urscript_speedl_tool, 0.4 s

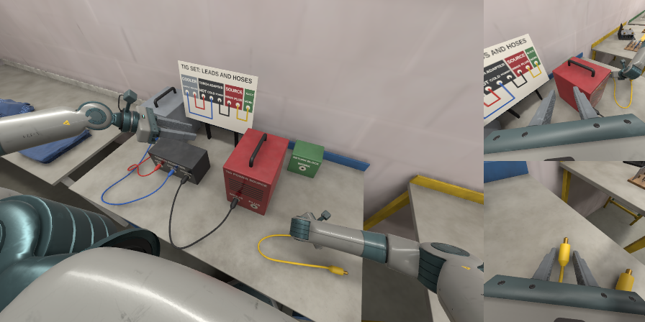R 373 812 271, 66 73 20, 30 0 -95, 42. L -183 422 486, 77 53 36, 43 0 -90, 46. Base. Head 25 50. Camera 1649, 0 77 64, 100 0 0

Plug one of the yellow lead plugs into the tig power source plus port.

speedl(in_tool([-0.002, 0.001, 0.001, 0.00, 0.01, 0.00]), a=5) # right
rq_move(225) # right
speedl(in_tool([0.000, 0.000, 0.000, 0.00, 0.00, 0.00]), a=5) # left
rq_move(163) # left
set_base([0.000, 0.000, 0.000])
set_head([0.00, 0.00])
